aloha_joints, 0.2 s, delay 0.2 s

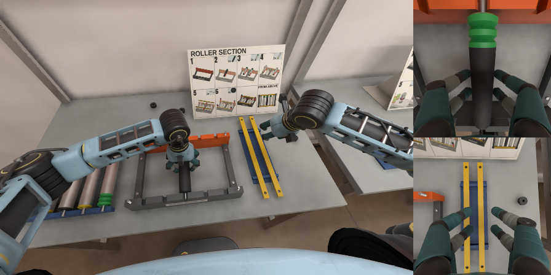R joints 35 71 -44 129 53 -81 142, 453 -281 146, 40 -4 -91, 0 -100 5, 30, tips 19 -23 131, 19 23 131, -19 23 131, -19 -23 131. L joints 58 25 -78 104 -119 94 -16, 403 43 65, 0 1 -100, 0 -100 -1, 38, tips 19 27 131, 19 -27 131, -19 -26 131, -19 27 131. Torso joints 773. Base. Camera 126 -10 613, 58 -6 -81, -11 -99 0
[1.016, 0.444, -1.365, 1.811, -2.068, 1.641, -0.275, 0.34, 0.019, 0.027, 0.131, 0.019, -0.027, 0.131, -0.019, -0.026, 0.131, -0.019, 0.027, 0.131, 0.612, 1.240, -0.769, 2.260, 0.924, -1.416, 2.471, 0.27, 0.019, -0.023, 0.131, 0.019, 0.023, 0.131, -0.019, 0.023, 0.131, -0.019, -0.023, 0.131, 0.773, 0.000, 0.000, 0.000]

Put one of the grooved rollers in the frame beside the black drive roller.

[1.043, 0.529, -1.277, 1.962, -2.041, 1.725, -0.022, 0.39, 0.019, 0.030, 0.131, 0.019, -0.030, 0.131, -0.019, -0.031, 0.131, -0.019, 0.031, 0.131, 0.613, 1.238, -0.770, 2.260, 0.924, -1.418, 2.472, 0.27, 0.019, -0.024, 0.130, 0.019, 0.023, 0.131, -0.019, 0.023, 0.131, -0.019, -0.023, 0.131, 0.773, 0.000, 0.000, 0.000]
